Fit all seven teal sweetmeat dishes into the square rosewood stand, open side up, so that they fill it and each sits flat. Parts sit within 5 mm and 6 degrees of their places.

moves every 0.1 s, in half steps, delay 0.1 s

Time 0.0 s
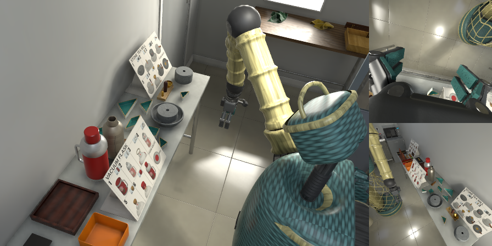C543 R583786562500600500464500407112e563623508

hold
B501500497
B505500488
R500500500 B509500475
R501500501 B513500463
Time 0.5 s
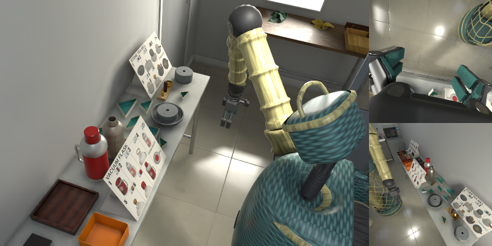C543 R588786563500600500460500408112e566623510

B518499452
R503500500 B521499443
B524499435
R501500499 B527498428
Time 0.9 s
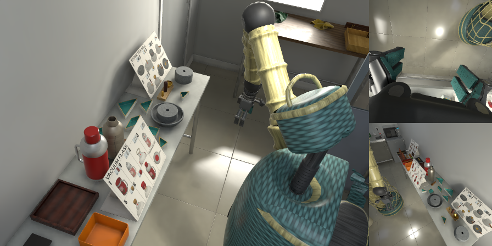C543 R613786569500600500446500416112e582623520

B528498424
R503500500 B529498424
B529498425
B528498426
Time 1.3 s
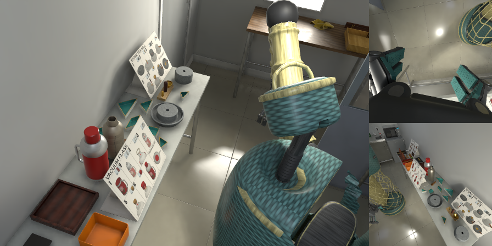C543 R648786570500600500428500431112e607623529

B526498430
B524498436
R499498499 B520499446
B517499456
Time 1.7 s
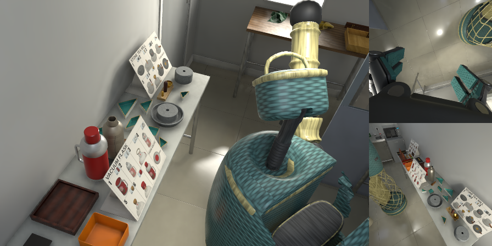C543 R676786564500600500416500446112e628623532

R496498499 B513499466
R496498499 B508499477
B504500490
R496498499 B501500502
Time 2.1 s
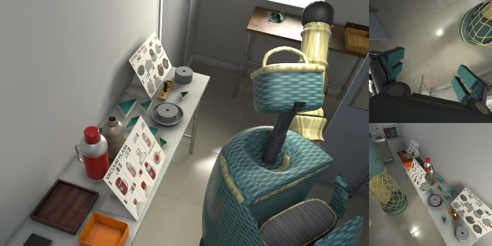C543 R686786561500600500412500452112e636623532

B501500513
B502500524
R496498502 B502500535
B503500545
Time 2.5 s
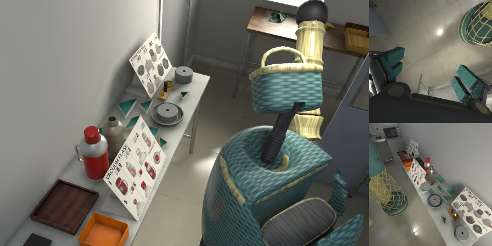C543 R674786568500600500416500446112e626623536

R497498500 B504500553
B504500561
R496498499 B505500567
B506500573
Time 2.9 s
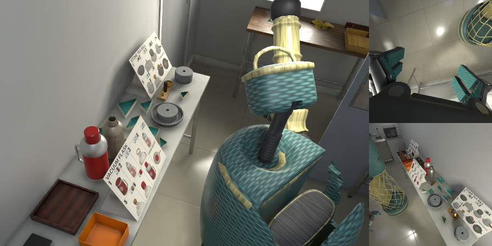C543 R641786582500600500427500432112e599623542

R496500499 B506500577
B506500579
B506500580
B506500582
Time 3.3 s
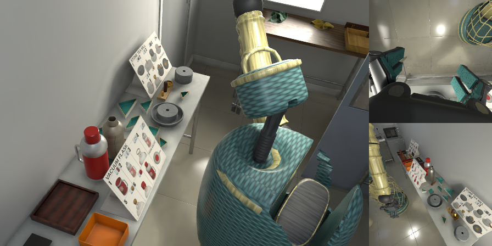C543 R593786592500600500445500417112e562623543

B506500579
B506500576
R501498499 B506500571
B506500565
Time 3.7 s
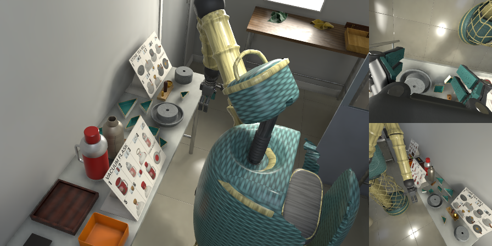C543 R547786591500600500465500406112e528623536

B505500559
B504500550
R504498498 B503500541
B503500532
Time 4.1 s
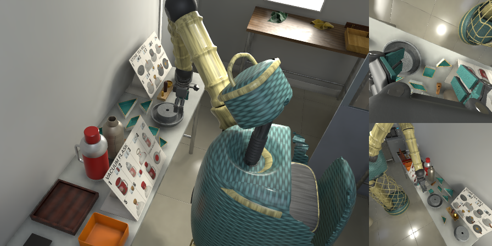C543 R516786584500600500480500402112e505623527

B502500521
R503500500 B501500510
R504500501
hold
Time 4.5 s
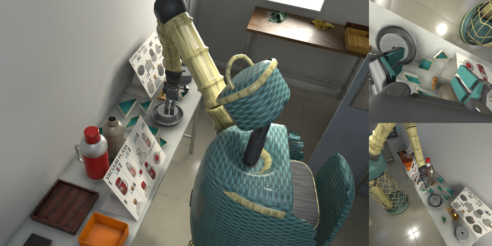C543 R509786581500600500484500401112e500623524

hold
hold
R500502503500504500460 B500500500
R503506511500508500460
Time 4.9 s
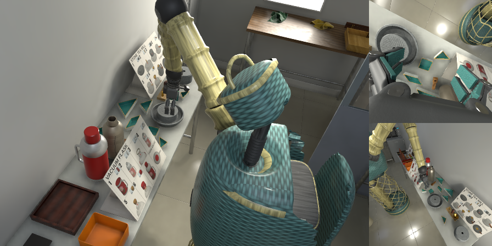C543 R509786582500600500482500402111e500623525

R507514534500522500460
R511524556500536500466
R514536580500550500500e468564541
R517544597500560500500e463582550
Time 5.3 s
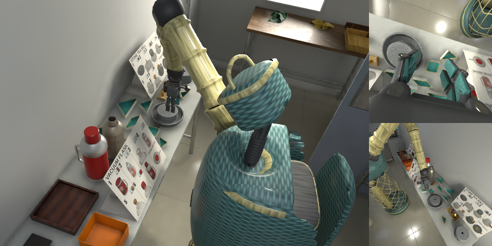C543 R511791593500600499458500409062e496632531

R522548607500564500500e469592555
R524550611501564501500e474598558
R524550611503564500500
R522548609503566500500
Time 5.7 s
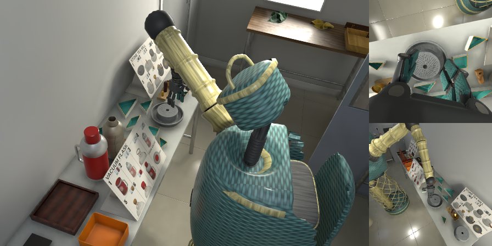C543 R516802617500600499421500439062e489654543

R522548609503566500500
R522548609501564501500e504606555
R522548609501564501500e510612555
R524548611503564500500e521610554
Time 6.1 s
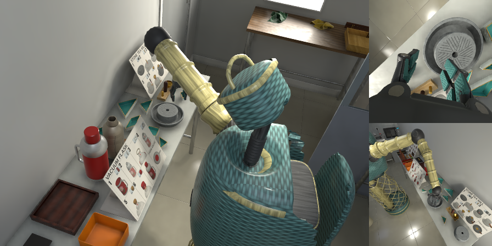C543 R521813641500600498401500483062e489677555

R522548609504564501500e532606554
R522548609504566501500e545610557
R522546604503562500500e553610554
R520544597503554500500e562604548
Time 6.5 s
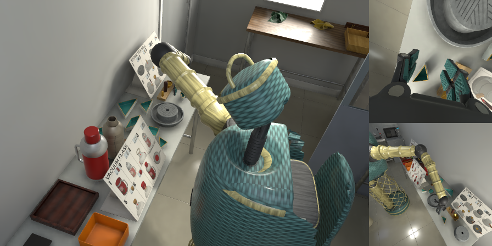C543 R526824665501600498405502530062e498702566

R515534576503540503500
R511524550503526503500
R504508520504512501500
R500496497504504501500
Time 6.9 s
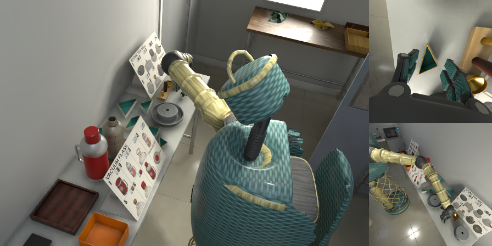C543 R529832679501600498413501549062e506712571

hold
hold
hold
hold
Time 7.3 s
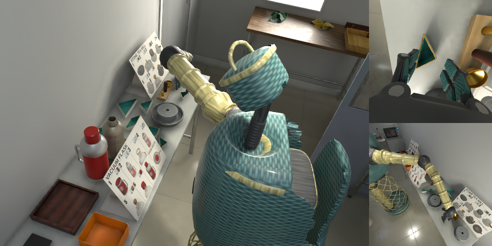C543 R524829686498600503411497546062e501702568

R541484446498508496500
hold
hold
hold
